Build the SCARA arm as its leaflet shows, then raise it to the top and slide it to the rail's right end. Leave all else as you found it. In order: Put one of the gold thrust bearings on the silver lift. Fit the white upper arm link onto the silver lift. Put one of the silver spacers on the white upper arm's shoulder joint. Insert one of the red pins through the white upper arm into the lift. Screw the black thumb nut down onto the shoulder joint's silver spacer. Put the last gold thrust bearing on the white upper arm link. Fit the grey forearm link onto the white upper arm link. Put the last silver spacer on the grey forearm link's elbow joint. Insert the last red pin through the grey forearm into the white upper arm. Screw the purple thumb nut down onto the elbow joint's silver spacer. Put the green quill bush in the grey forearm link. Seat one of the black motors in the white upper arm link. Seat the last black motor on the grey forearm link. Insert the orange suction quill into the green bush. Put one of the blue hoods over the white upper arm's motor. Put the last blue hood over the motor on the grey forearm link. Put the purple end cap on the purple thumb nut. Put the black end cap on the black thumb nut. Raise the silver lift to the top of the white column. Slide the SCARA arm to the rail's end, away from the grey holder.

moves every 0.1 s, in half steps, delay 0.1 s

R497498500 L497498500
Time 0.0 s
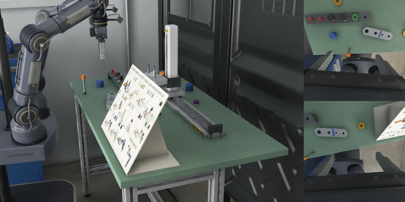C520 R443600658500600500520500402110e384572616 L432598730500600500520500402110e363572747

R497496500 L497496500
R497490500e502490501 L498490499e501490498
R497480500e500480500 L498480499e500480500
R497470500e500470500 L498470499e500470500
R498462499e500464500 L497462500e500464500
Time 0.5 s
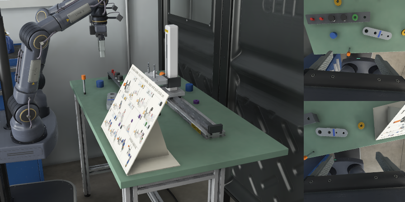C520 R443596658500600500520500402110e384568616 L432594730500600500520500402110e363568747

R498454499e503460503 L497454500e503460500
R497446500e505458504 L497446500e505458497
R499446502e505458504 L498446499e504456493
R499452502e502456501 L498454499e503456500
R498454499e502456501 L497454500e500454497
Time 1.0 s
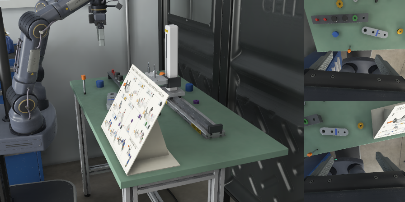C520 R443584658500600500520500402110e385557617 L432582729500600500520500402110e363557746

R497454500e500456500 L499454502e500456497
R497458500e500456500 L498456499e502458504
R497458500e500456500 L497458500e503458505
R498454499e500458500 L497456500e500456497
R498456499e500458500 L497456500e500458500
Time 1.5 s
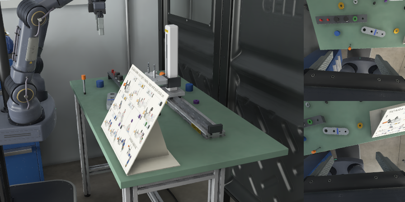C520 R443571658500600500520500402110e385546617 L432569730500600500520500402110e363546746

R497454500e502456501 L498454499e500456497
R497458500e500456500 L497456500e500458503
R497456500e500458500 L497456497e500458500
R498454499e502458501 L497454500e501456496
R497456500e500458500 L497456500e502458501
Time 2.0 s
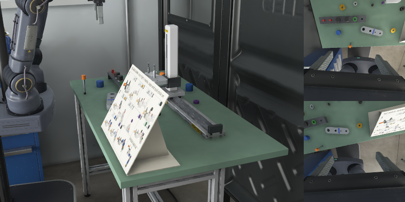C520 R443561658500600500520500402110e385534617 L432558730500600500520500402110e363534746

R497458500e500456500 L497458500e502458504
R497458500e500456500 L499458502e502458504
R497454500e502456501 L498454499e501456498
R498452499e502456501 L498454499e501456496
R498454499e502456501 L496454499e500456500
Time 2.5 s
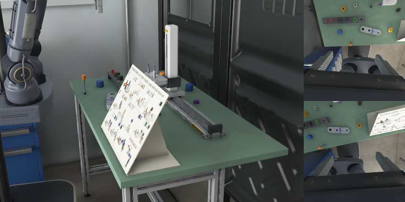C520 R443549658500600500520500402110e385523617 L432547730500600500520500402110e363523746

R497456500e500456500 L497456500e500458503
R497456500e500458500 L497454500e501458498
R497458500e501458498 L497456500e500458500
R498464499e500458497 L497462500e499458504
R497472500e498462496 L497474500e496462505
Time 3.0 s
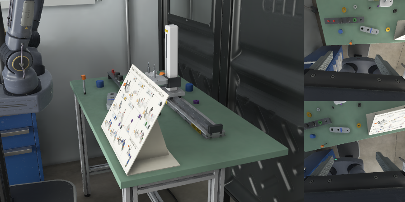C520 R443539658500600500520500402110e385511617 L432536730500600500520500402110e363511746

R497480500e497474497 L498482499e496474502
hold
hold
R497498500 L496500502500500500462
L494508511500496500500
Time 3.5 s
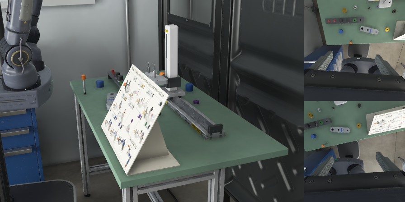C520 R443536658500600500520500402110e384508616 L432535730500600500520500402110e363508747

L492520522500488500500
L488540542500478500500
L483558561500470500500
L480568572500464500500
L479572573501462498500
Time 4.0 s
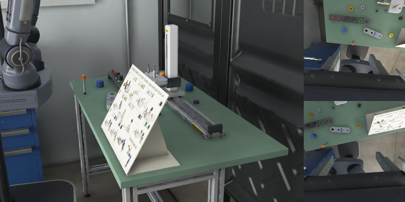C520 R443536658500600500520500402110e384508616 L429547742499600500540500409072e354507753

L479574573501462498500
L479574573500462500500
L479578576500462500500
L481578573500462500500
L481578570501462498500
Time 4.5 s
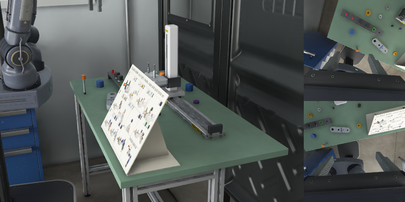C520 R443536658500600500520500402110e384508616 L424567761499600500569500428072e346507757

L482578568501462498500
L482576563501464498500
L484574554500468500500
L488560537500474500500
L495540519500484500500
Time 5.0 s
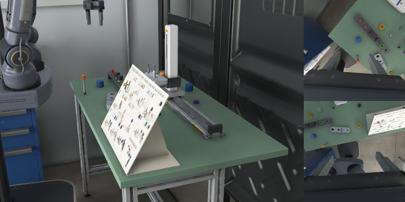C520 R443536658500600500520500402110e384508616 L420587776500600500588500452072e347508758

L498518506501492498500
L497506500
hold
hold
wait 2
R497498497 L497496497
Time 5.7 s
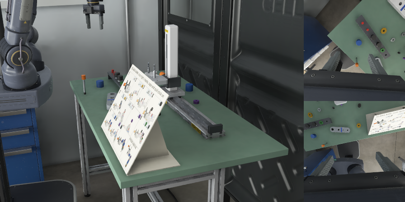C520 R443536658500600500520500402110e384508616 L420590777500600500589500455072e347508759

R495498496
hold
R496498499 L498498499
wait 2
B502498498
B510491493
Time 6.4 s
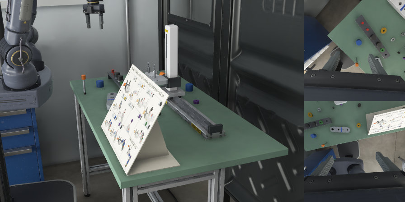C520 R443536658500600500520500402110e384508616 L420589777500600500589500455072e347508758

B520481486
B530471478
B538463472
B543459469
B544457468
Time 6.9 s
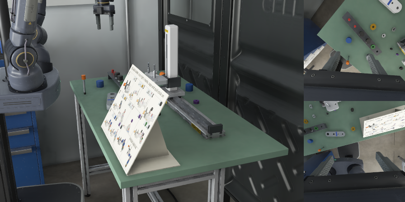C520 R458536640500600500513500401110e398508600 L443589760500600500586500449072e372508745

B544457468
B540461470
L496498499500500500500 B533468475
B525476481
B515486489
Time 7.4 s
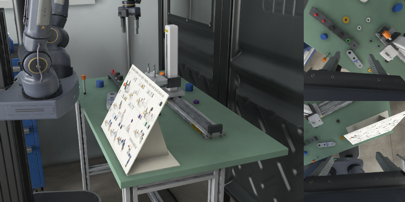C520 R478536609500600500502500400110e411508579 L476589731500600501580500440072e400508726

L493498505
hold
hold
hold
hold
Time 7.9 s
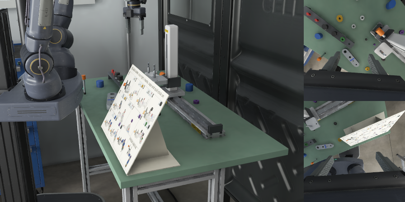C520 R478536609500600500502500400110e413508578 L477589730500600500579500439072e403508725

hold
hold
hold
R494510511500500500460 L502508510500494500500
R492522525500500500460 L509522523500488500500
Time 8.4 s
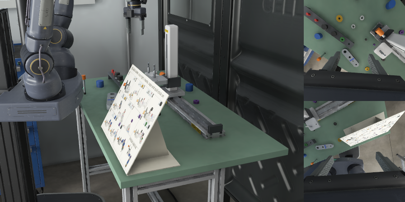C520 R478536608500600500502500400110e412508578 L478589729500600500580500440072e403508725

R487544547500498500460 L516542544500478500500
R482562563500496500460 L521556559500468500500
R478576570500494500471 L525564570500462500500
R477584572501492498500 L527568574501462498500
R478588567501492498500 L528568573501462498500
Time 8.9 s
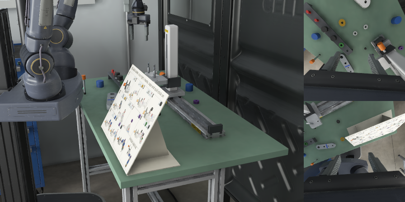C520 R475552623500600499505499400063e412507579 L484603743499600500592501462072e416512726

R476590566500490500500 L527568571501460498500
R479594563500490500500 L528570573501460498500
R480594559503490500500 L527570571501462498500
R480596556503492500500 L527570571501462498500
R481600552500490500500 L527570571500460497500
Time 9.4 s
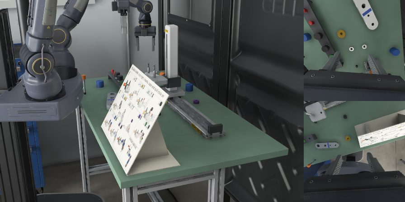C520 R469576640500600500514500401063e417508584 L491622763499600500600501496072e434524731

R483600546500490500500 L528568570500462497500
R481604542501490498500 L526572569500462500500
R483606536501492498500 L526572566500462500500
R484606528503492500500 L526572566501462498500
R487608523502490501500 L524572562501462498500
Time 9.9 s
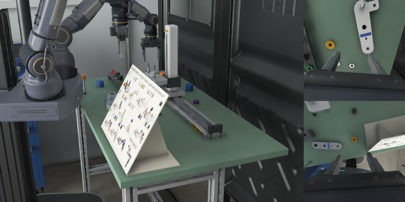C520 R466604651500600499521499402063e427511594 L498641781499600499595501531072e447543740

R487614515500490500500 L521572556501464498500
R490614510501490498500 L515558538501472498500
R490612502501492498500 L508538519501482498500
R491614492501492498500 L502516504
R493612486500492500500
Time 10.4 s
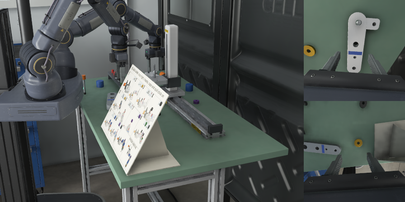C520 R463634655500600500530500404063e441520607 L503656792500600500585500553072e453559745

R495606481500494500500
R498600477e549554538
R500574482501498498500e535542526 L498498499
R500546487
R499520494
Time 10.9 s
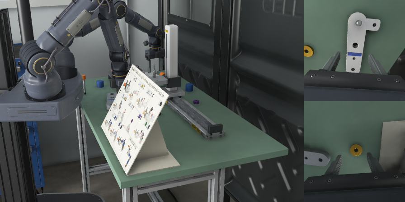C520 R463659650500600500534500406063e451531616 L503656792500600500585500553072e452559745

R497506497
hold
hold
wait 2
R500498497
hold
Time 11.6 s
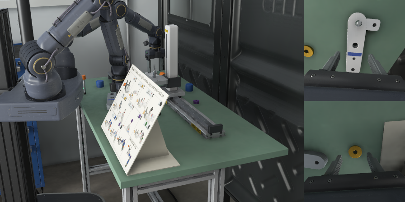C520 R463660650500600500534500406063e451532616 L503656792500600500585500553072e452559745

hold
hold
R500508497
R500518497
R498530496
R498538496
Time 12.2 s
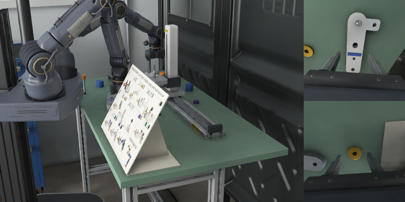C520 R463664650500600500534500406063e452534618 L503656792500600500585500553072e452559745

R498536496
R498524499
R498510499
hold
hold
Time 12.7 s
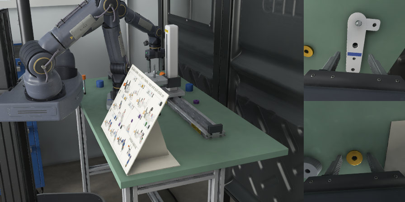C520 R463669650500600500534500406063e454538622 L503656792500600500585500553072e452559745

R497498497502500501466
hold
hold
R498500499
hold
hold
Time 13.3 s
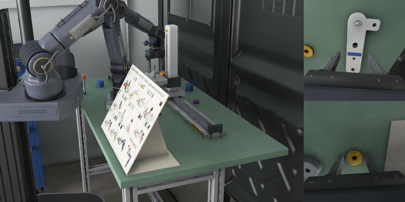C520 R463669650499600500534501406041e455538621 L503656792500600500585500553072e452559745

hold
hold
R498496499
R500484500
R502468501
R510444510
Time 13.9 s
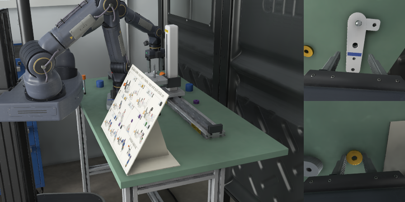C520 R463666650500600500534501406041e454536619 L503656792500600500585500553072e452559745

R519420524
R530408535
R537402543
R540404549
R543406554
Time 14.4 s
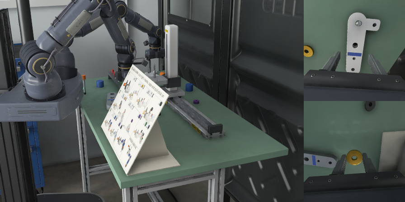C520 R471643659500600500533500406041e448527611 L503656792500600500585500553072e452559745

R547412557
R550414559
R551422560
R556426567
R559438570
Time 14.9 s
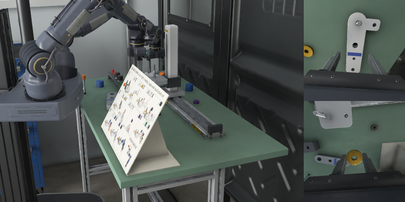C520 R487620678499600500533500406041e448528616 L503656792500600500585500553072e452559745

R563446575
R563468575
R561488574
R545510553
R524518528
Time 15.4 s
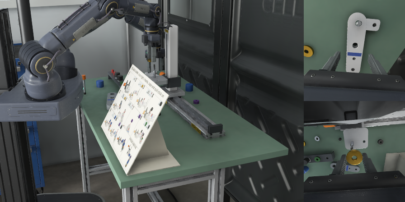C520 R500616694499600500534500406041e453543633 L503656792500600500585500553072e452559745

R509512508
R503504500
hold
hold
R495496493
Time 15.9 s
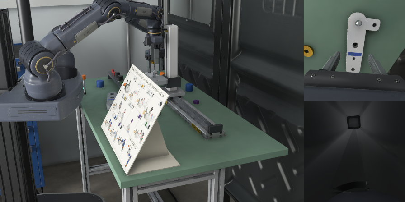C520 R502618696500600500534500406041e454545635 L503656792500600500585500553072e452559745

R493496489500500497500
R495504491
R497514495
R500524497
R500528497
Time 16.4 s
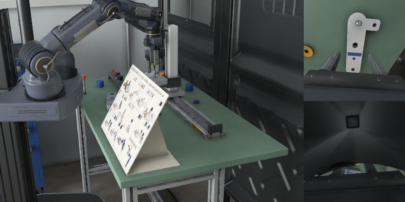C520 R501621695501600500534500406041e454545634 L503656792500600500585500553072e452559745

R497534497
R497536497
R497540497e514524501
R497538497
R497534497
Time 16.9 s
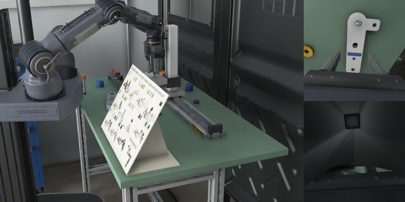C520 R501631694500600500534500406041e456549634 L503656792500600500585500553072e452559745

R498528499
R498522499
R497516497
R497508497
hold
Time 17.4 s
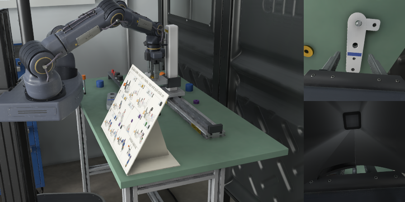C520 R501637695501600500534500406041e457551634 L503656792500600500585500553072e452559745

hold
hold
R500496497500500500514
R500498497500500500511
R497498497
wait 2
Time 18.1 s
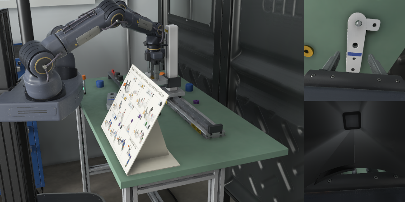C520 R501637694501600500534500406054e457551634 L503656792500600500585500553072e452559745

hold
R498492499
R498478499
R498454499
R497428497
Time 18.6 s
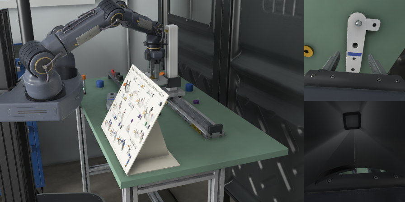C520 R501634695501600500534500406052e456549634 L503656792500600500585500553072e452559745

R497416495
R496418492
R498434477
R499456455
R500486430
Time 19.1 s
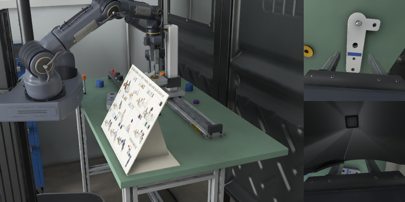C520 R501615692501600500534500406052e453540629 L503656792500600500585500553072e452559745

R500520415
R503548412
R503564414
R503574427500502500500
R502584432
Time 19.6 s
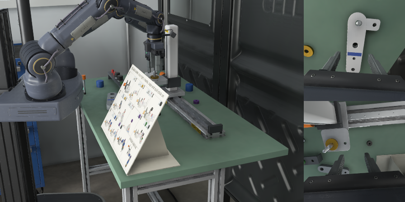C520 R502627669501600500533500406052e455536615 L503656792500600500585500553072e452559745

R503586440e527526470
R503590446
R501592454
R502590460
R500578472
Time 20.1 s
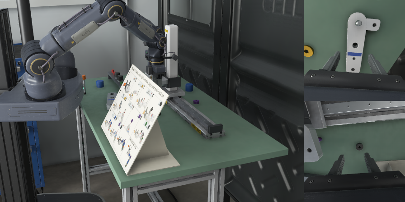C520 R503648657500600500533500406052e462544610 L503656792500600500585500553072e452559745

R500554484
R498528493
hold
hold
R498498499
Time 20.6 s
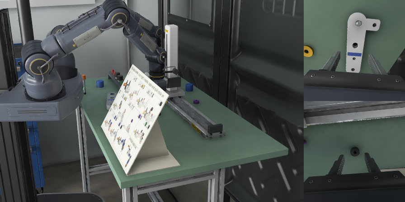C520 R504659654501600500533500406052e464548610 L503656792500600500585500553072e452559745

hold
R498504499
R497512497
R498526496
R498540496499498502500
R498544496
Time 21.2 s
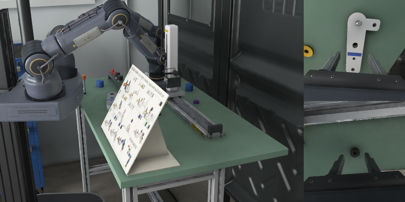C520 R504663654500600500533500406052e465552611 L503656792500600500585500553072e452559745

R498534499
R497520497
R498506499
hold
R498498499501500498465
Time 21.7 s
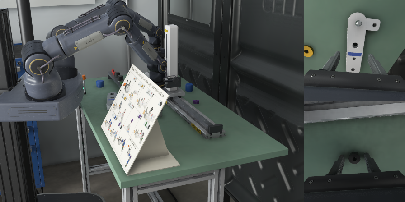C520 R504669654500600499534499406052e467555613 L503656792500600500585500553072e452559745

hold
hold
hold
hold
hold
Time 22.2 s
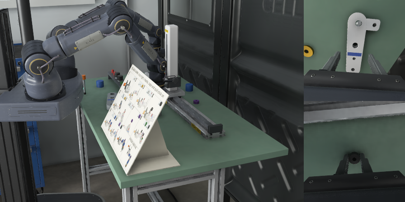C520 R504669654500600500534500406028e467555612 L503656792500600500585500553072e452559745

R498496499
R498486499
R494472501500498500500
R484450507500490500500
R469430516502480501500
R456416518500470500500
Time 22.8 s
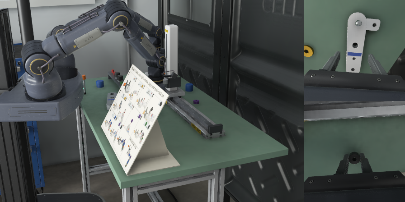C520 R501660656500600500540500408028e464548611 L503656792500600500585500553072e452559745

R448410516500466500500e468442479
R443410513499464502500
R441408508499462502500
R439406504500462500500
R439410499502464501500
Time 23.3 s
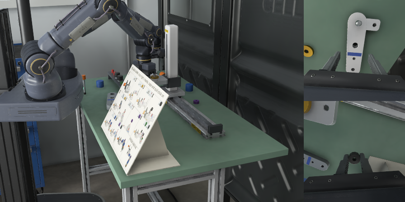C520 R485634659501600500570499429028e453531605 L503656792500600500585500553072e452559745

R438410490500462503500
R437412485499462502500
R435414478500464500500
R435418472500464500500
R441430464499466502500
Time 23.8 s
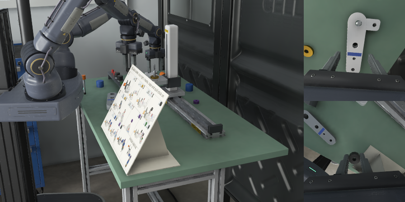C520 R471614655501600500588499453028e439518593 L503656792500600500585500553072e452559745

R448446465499472502500
R463472472499480502500
R480494483502488501500
R492502491
R497502495
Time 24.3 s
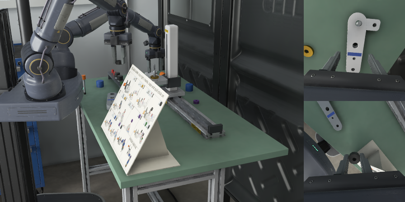C520 R463607650500600500595500468028e431514586 L503656792500600500585500553072e452559745

hold
hold
L500508497
L500522497500498500500
L500540497
L501550498
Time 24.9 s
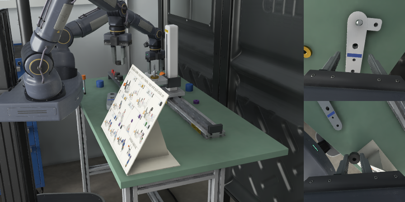C520 R463607650500600500595500468028e431514586 L503661792500600500584500554072e453562746

L500546497
L498530499
L498514499
hold
hold
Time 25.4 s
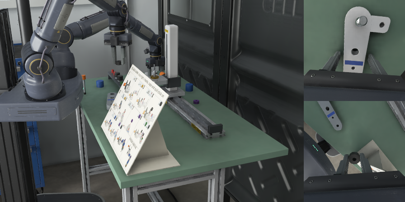C520 R463607650500600500595500468028e431514586 L503669792500600500584500554072e455568747

L498496496500500500466
hold
hold
L498498499
hold
hold
